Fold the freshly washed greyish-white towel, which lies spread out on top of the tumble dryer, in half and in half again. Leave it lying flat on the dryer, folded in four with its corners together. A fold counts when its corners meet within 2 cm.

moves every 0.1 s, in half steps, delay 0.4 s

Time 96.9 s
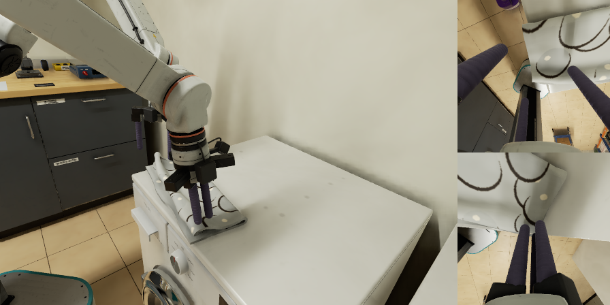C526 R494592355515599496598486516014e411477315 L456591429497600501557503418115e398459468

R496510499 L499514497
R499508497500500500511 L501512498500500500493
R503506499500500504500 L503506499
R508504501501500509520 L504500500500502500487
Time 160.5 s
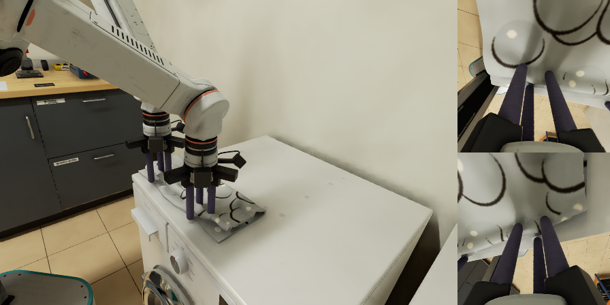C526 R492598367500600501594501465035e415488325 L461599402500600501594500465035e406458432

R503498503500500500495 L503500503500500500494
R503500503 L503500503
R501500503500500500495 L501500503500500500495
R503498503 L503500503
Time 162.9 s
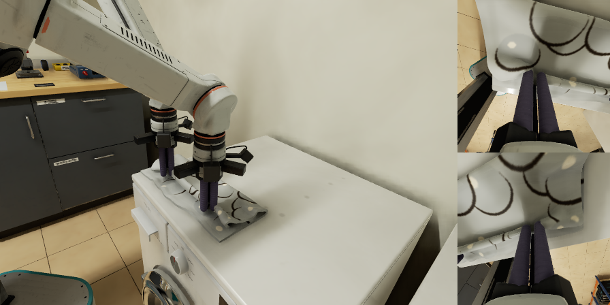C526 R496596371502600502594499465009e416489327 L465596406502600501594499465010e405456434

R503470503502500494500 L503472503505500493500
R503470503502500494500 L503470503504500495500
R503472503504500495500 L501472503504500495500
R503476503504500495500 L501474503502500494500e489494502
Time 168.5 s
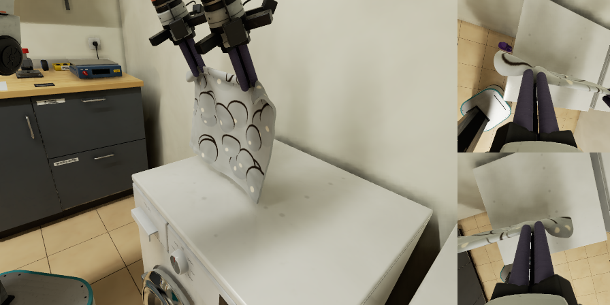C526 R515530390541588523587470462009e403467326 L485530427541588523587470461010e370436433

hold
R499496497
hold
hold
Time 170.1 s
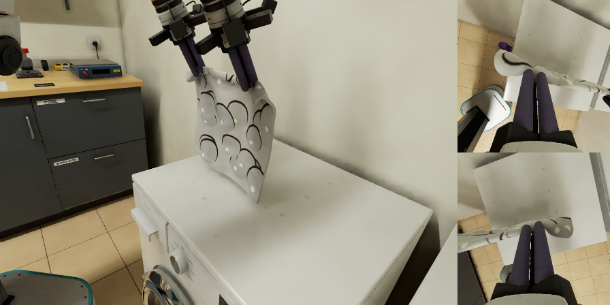C526 R515529390541588524587470462009e403468326 L485530427541588523587470461010e370436433

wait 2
R510496508 L509494510
R523494517 L522494521
R527496519 L523496524
R520498514 L516496519
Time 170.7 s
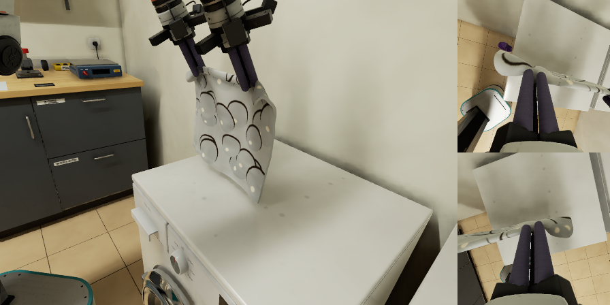C526 R515529390541588524587470462009e403468326 L485530427541588523587470461010e370436433

R511496506 L507494509
R501496498 L499496502
R493502491 L493504497
R486512486500502500500 L486512491499500502500
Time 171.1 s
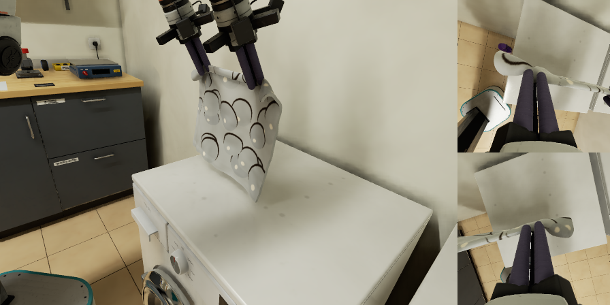C526 R520529394540588524588470462009e407475332 L490530431541588523587470461010e373437435

R481520482499502502500 L482518485
R476522478499500502500 L477522483499500502500
R471520474497500503500 L470520478499500504500
R468514471496500505500 L467516473498500506500
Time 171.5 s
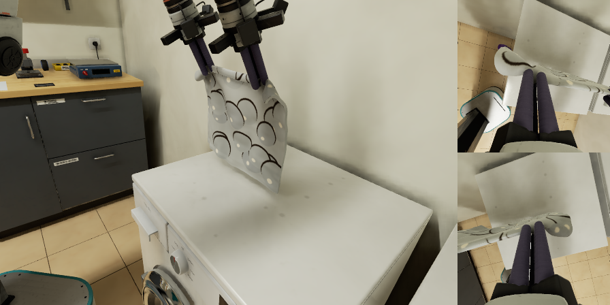C526 R521530394540588524587470462009e407475332 L490531431541588523587470461010e374437435

R468512471498500506500 L465514474498500506500
R467514473497500507500 L465514474498500506500
R467518473495500507500 L469514476497500507500
R471518474496500505500 L472516479497500507500
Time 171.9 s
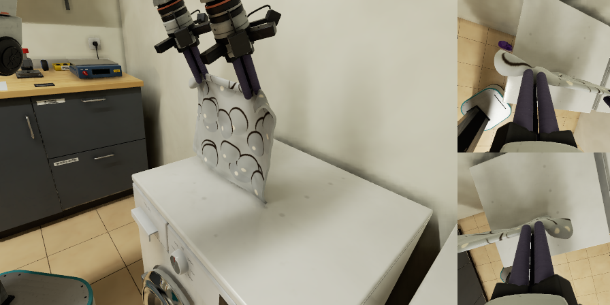C526 R516535390538590522588472462009e404469327 L485535427539590522588472462010e372437433

R474518478496500505500 L473520479495500507500e510504508
R474518478495500507500 L473520481496500505500
R476520478495500507500 L474520484498500506500
R477520481496502505500 L475520482497500507500
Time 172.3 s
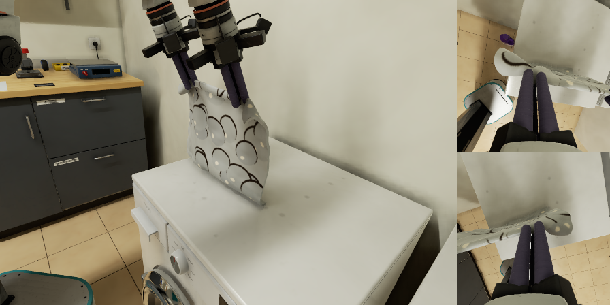C526 R509539384534592520589475463009e402466323 L479539422534592520589475462010e371436432

R477520481496502505500 L475522482497500507500
R477520481497500507500 L477522483497500507500
R477522481497500507500 L477520483495500507500
R477524481495500507500 L477522483495500507500
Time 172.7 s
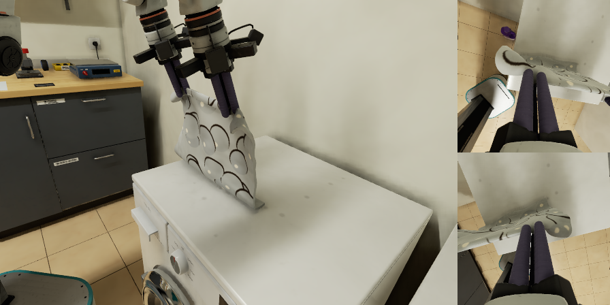C526 R505543381530594518590478463009e401464321 L474544418531594517590478463010e372437432

R477524481495500507500 L474524484497500507500
R477522481495500507500 L474524484497500507500
R477524481495500507500 L477524483495500507500e519506507
R477524481496500505500 L478524483495500507500
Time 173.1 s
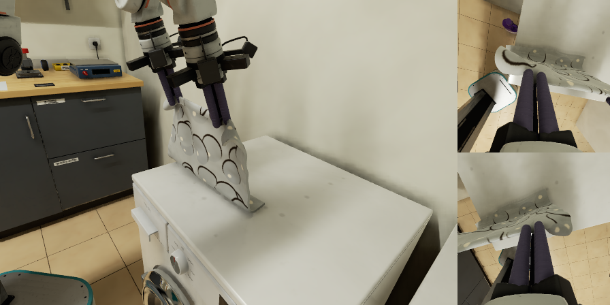C526 R500549377525595515591482463009e401464319 L470549414526596514591481463010e373437432

R479526482496500505500 L478524485498500506500
R479524482495500507500 L478522485498500506500
R479522482495500507500 L478522483497500507500
R478522483495500507500 L478522485495500507500
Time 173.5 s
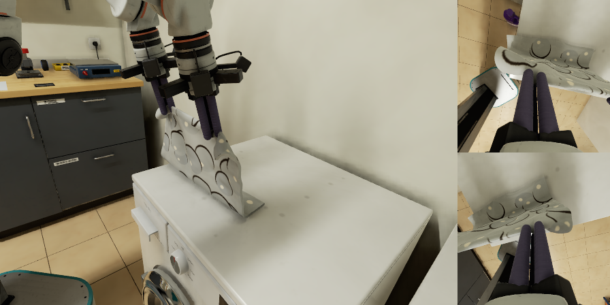C526 R496554374521597513592485464009e400463318 L466555411521597512592485464010e375438433

R480522484496500505500 L479520488495500507500
R480520484498500506500 L481520489498500506500e521510508
R480520484498500506500 L480520486498500506500
R483520483496500505500 L480518486498500506500
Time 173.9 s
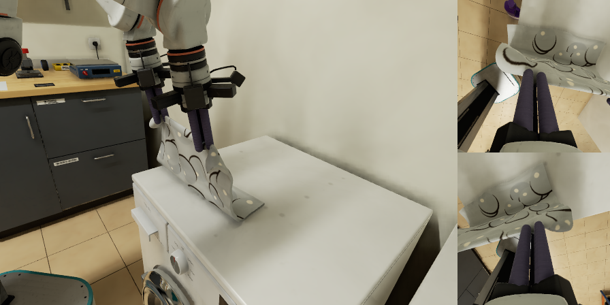C526 R492560370516598510593488465009e401464317 L462560407516598510593488464010e378439432

R485518484496500505500 L481518489498500506500
R481518487496500505500 L481520489498500506500
R483518487496502505500e509510493 L481518489496500505500
R485514488 L485516490496500505500
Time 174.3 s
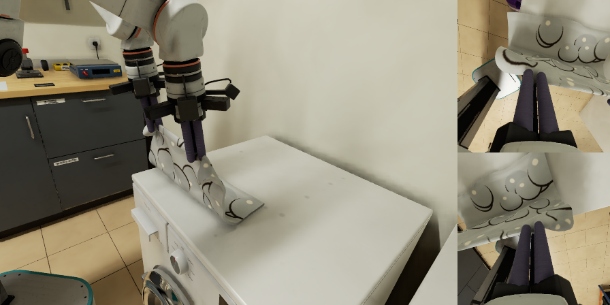C526 R489565367512599508593492465009e401464316 L458565405512599507593491464010e380440433

R489508489499500502500 L489510494
hold
hold
hold
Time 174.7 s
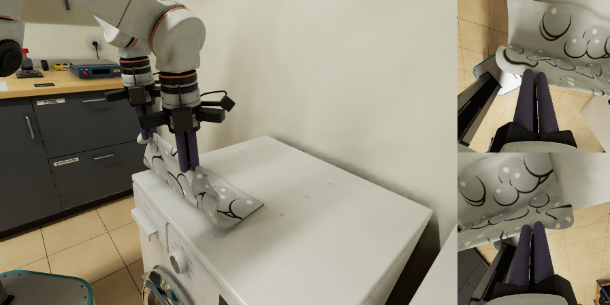C526 R486569365508600505593494465009e402465315 L455569402509599505593493465010e383441433

R498498499
hold
hold
hold
hold
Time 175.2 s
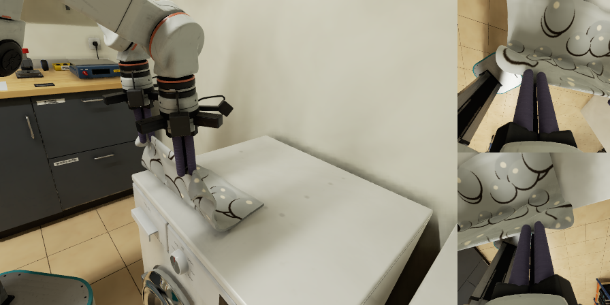C526 R485570364508600505593495465009e402465315 L454570402508600504593494465010e383441433

R499500502 L496500500
R502504505497498501500 L497504501499498502500
R504506508 L499508504
R505508508499498502500 L502510505499498502500
R507508509499498502500 L502510505499498502500
R507510511 L502510505499496502500
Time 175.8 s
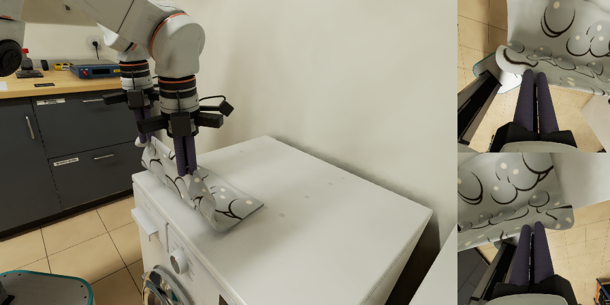C526 R485570365507600505594495465009e403466316 L454571402508600504594494465010e384442433

R508512514498496499500 L504512508499496502500
R512512515497496501500 L505514508499496502500
R513514516499496502500 L507514509
R515516516500496500500 L510516508499496502500
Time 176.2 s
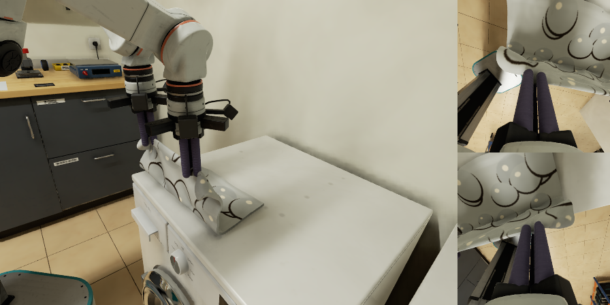C526 R487573367505600504594496467009e405470318 L455573403506600504594496467010e386443434

R519518518500496500500 L514516509
R521518518498496499500 L515516512497496501500
R521520518498494499500 L516518514497494501500
R523520519 L517520517500494500500
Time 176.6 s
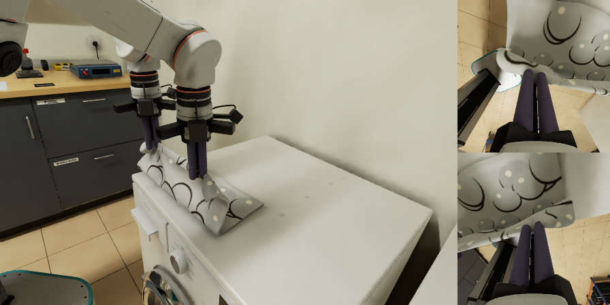C526 R491576371504600503595497470009e409475322 L458577405504600503595497470009e390445434

R522520517501496498500 L516520514500496500500
R518520515501496498500 L515520512500496500500
R516518514501496498500 L515520512500496500500
R517520513501496496500 L515518512500496500500
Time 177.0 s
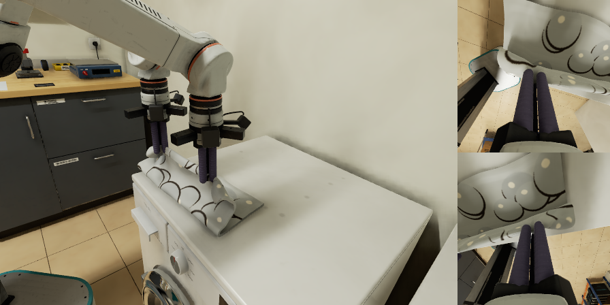C526 R496581376504600503596497473009e413483327 L462582408503600502596498473009e395448435

R515520510 L512518513500496500500e526522512
R514520509501498498500 L511518511
R511518511501496498500 L509518510501498498500
R508516507501498496500 L508518507
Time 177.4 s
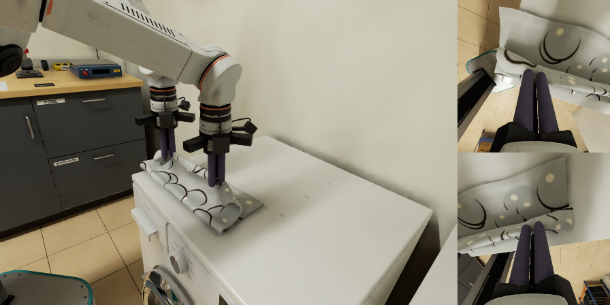C526 R501586379505600503597496476009e416491330 L466587411502600502597498476009e400452435

R507514505 L507516505
R505514504 L507514505
R503514503501500498500 L504512506
R503512503 L502510505
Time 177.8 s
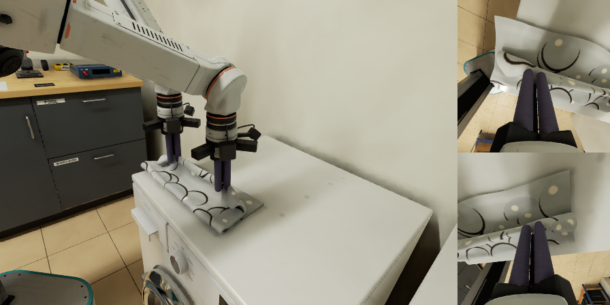C526 R504591382506600504597495478009e417497333 L468591414503600502597498478009e403455437

R501508503 L501508503
R500506500501500498500 L502506501
L500502500
L498500499
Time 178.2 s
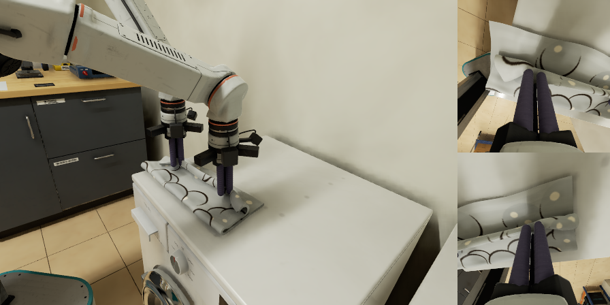C526 R505594383507600504597494478009e418500334 L470595415503600502597498478009e406457437

hold
hold
R502498501
R505498504501500498500
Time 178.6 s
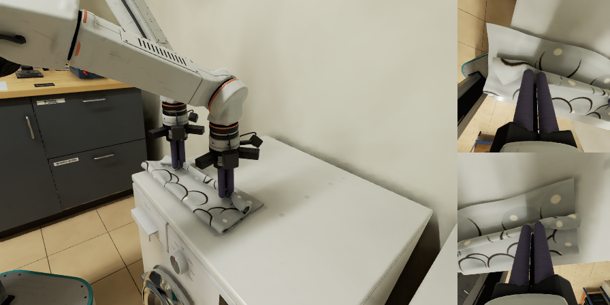C526 R506595383507600505597494478009e418501335 L471596416503600502597497478009e407458437

R502500505 L498500499
R503498503501500498500 L498502499
R504500501 L498502499
R502502501501500498500 L498502499
R500504500 L498504499499498502500
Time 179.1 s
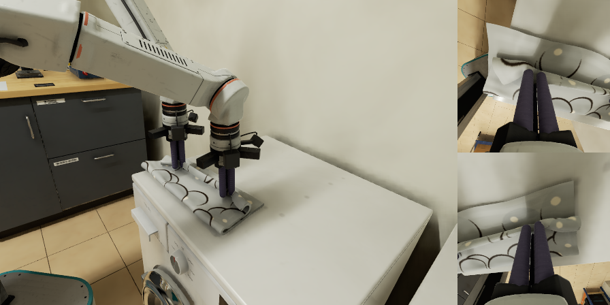C526 R507596384508600505597493478009e418503336 L471596416503600502597497478009e407458437

R500504500 L496506499
R500508500 L498508499499500504500
R498510499 L497508501
R498510499 L497508501497500503500
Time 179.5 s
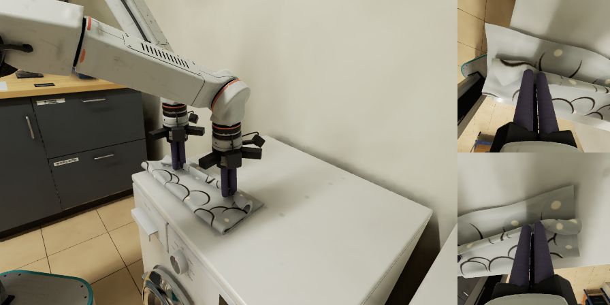C526 R508596385509599505597493478009e419504336 L471597416503600502597498478009e408459437

R497508497 L498508499
hold
R496506494499502502500 L497506497499502502500
R494506487 L496506492499504502500
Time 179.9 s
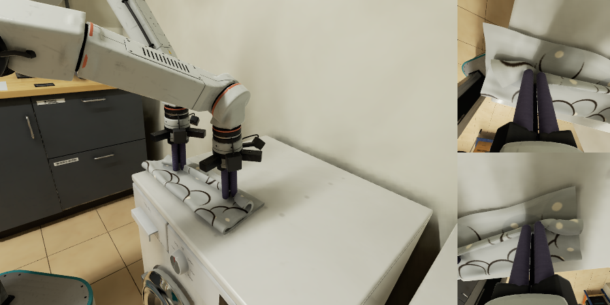C526 R508598385509599505597493478009e419506337 L471598416501600501598499478009e409460438

R494504483499502504500 L497508490500504500500
R493504478499504504500 L495506485
R491506478 L494506483500502500500
R490506475497502501500 L494508483499504502500
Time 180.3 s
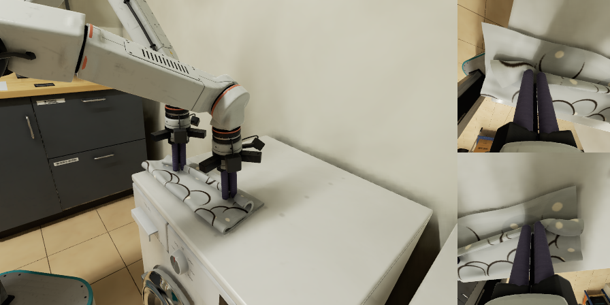C526 R508599385508600505597493477009e419506337 L471598416500600500597500477009e409461439

R490504475497504503500 L494506483
R492504476499504504500 L494506483499502502500
R492504476499502504500 L494506483500502500500
R491504478499502504500 L494506483500504500500
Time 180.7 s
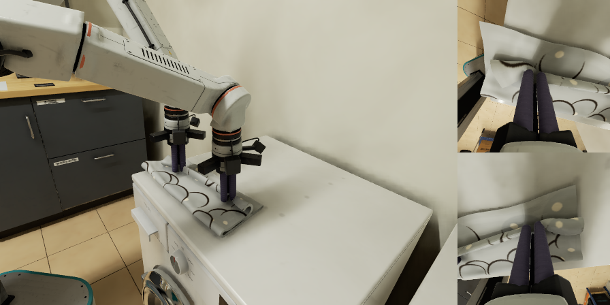C526 R507599382507600505597495475009e419504334 L471598413501600501597500475009e410461437

R491504479 L493506485
R492504482497504501500 L493506489497502501500
R495504485497504503505 L495506492497504501514
R495504492 L496506494
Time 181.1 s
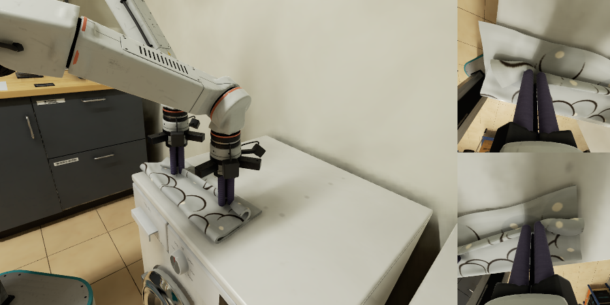C526 R505599377505600504596497473009e419503332 L470598410500600501596500473009e409461435

R496504494499500502509 L496506494499500502508
R495502496500500500500 L496504494
R495498496500500500506 L495500496500500500500
R493496495 L495498496500500500506
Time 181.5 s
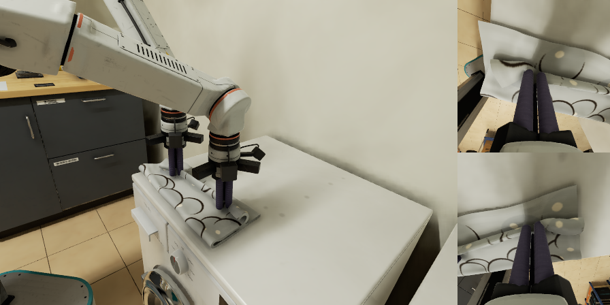C526 R505599375503600503596498471013e419502331 L470598408500600500596500470009e410461435

R494496498500500500507 L495496496500500500512
R494494498 L495494496
R494490498 L495492496500500500515
R494488498 L494488498
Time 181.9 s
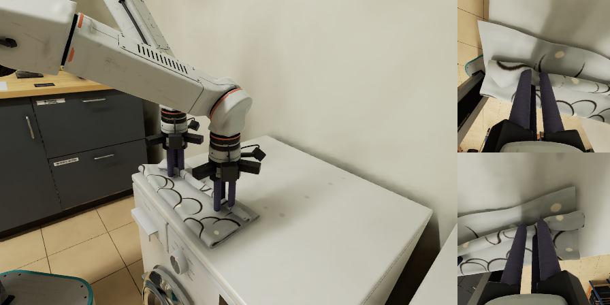C526 R504598374503600502596498471023e419501331 L470599408500600500596500471018e409461435

R495486496500500500505 L496484499
R495480496 L497482497e498498510
R496476499 L497478497500500500505
R496476499 L496474499
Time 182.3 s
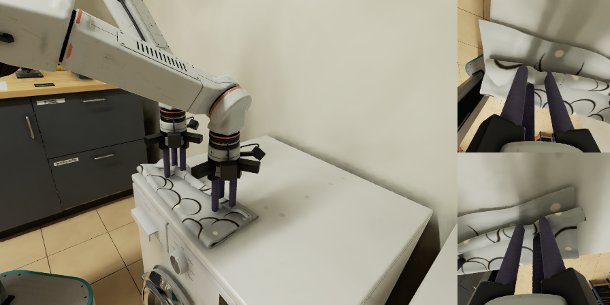C526 R504597374503600502596498471030e419499330 L469597408500600500596501471033e408460435

R495474496500500500505 L495474496
R495470496 L495472496
R495470496 L497470497
R495482496 L496482499
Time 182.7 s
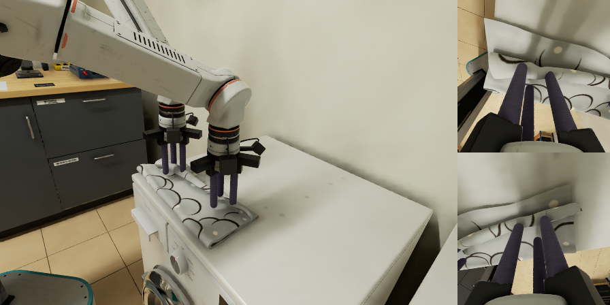C526 R504593374503600502596498471035e418497330 L469593407500600500596500471038e406458436

L498494499500500500505
hold
hold
L496498499501500498497
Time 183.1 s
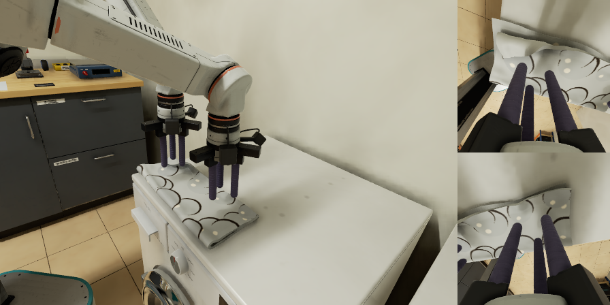C526 R503587373503600502596498471040e417493329 L468588407500600500596500471038e403455437

hold
L498496499500500500500
hold
hold
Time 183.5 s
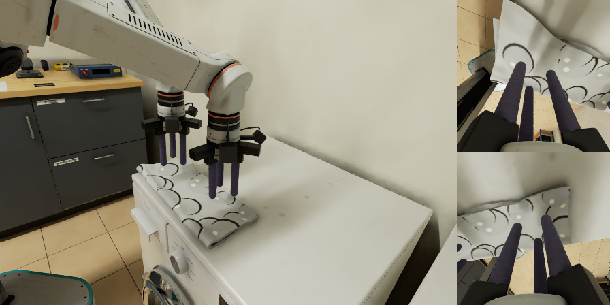C526 R503587373503600502596498471040e417494329 L469588407500600500596500471043e403455437

hold
L497498497
hold
R496498500 L497498497
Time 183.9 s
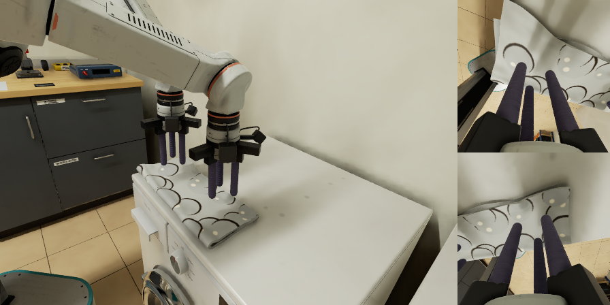C526 R503587373503600502596498471040e417494329 L468587407500600500596500471040e403455437

hold
R496498499
L496498499
hold
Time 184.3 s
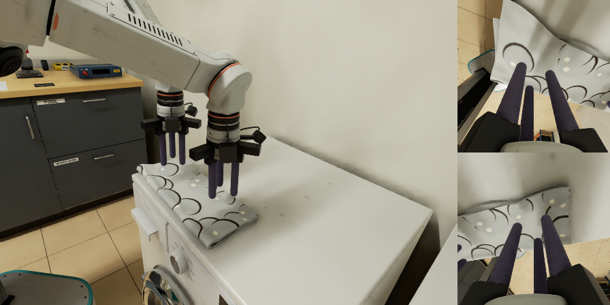C526 R503587374503600502596498471040e417494329 L468587407500600500596500471040e403455436

R497502497 L498502499
R496508499 L498508499
R496514499499500502500 L498514499
R497520497 L498520499
R495524496 L498524499
R494524498499500502500 L496524499
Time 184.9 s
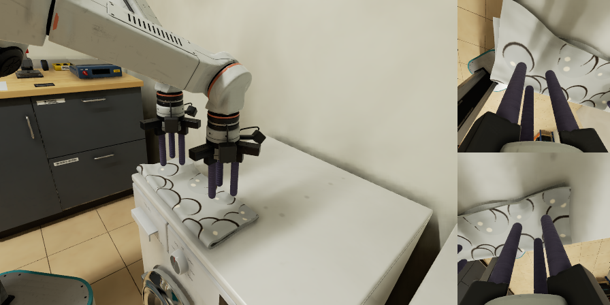C526 R503588373503600502596498471040e417494329 L468588407500600500596500471040e404455436

R494524498 L497522497
R494524498499500502500 L498522499
R494522498 L498520499
R496516499 L498516499e516518502
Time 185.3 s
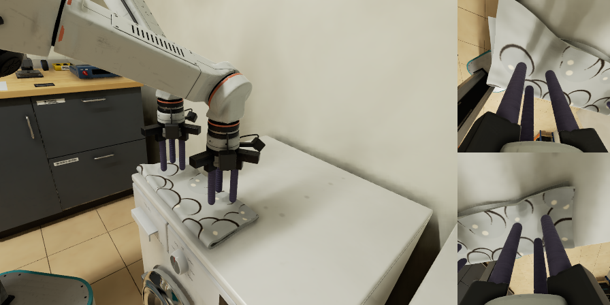C526 R503593373501600502596499471040e418497330 L468593407500600500596500471040e406458435

R496510499498500499500 L497510501
R493506502 L496506505
R492506505 L495506509
R490504509 L493506512
